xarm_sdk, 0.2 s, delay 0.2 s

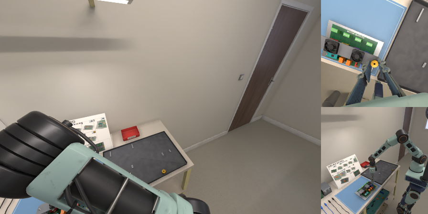R 423 313 90, 0 0 -100, 59 -81 0, 24. Base. Camera 1 95 741, 78 -38 -51, -44 -90 0
arm.set_servo_cartesian([422.9, 313.3, 90.0, -180.0, -0.2, 36.3])
arm.set_gripper_position(148)
base.move(0.0, 0.0, 0.0)

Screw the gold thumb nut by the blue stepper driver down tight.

arm.set_servo_cartesian([422.0, 313.8, 89.0, -180.0, -0.2, 36.7])
arm.set_gripper_position(241)
base.move(0.1, 0.1, 0.0)
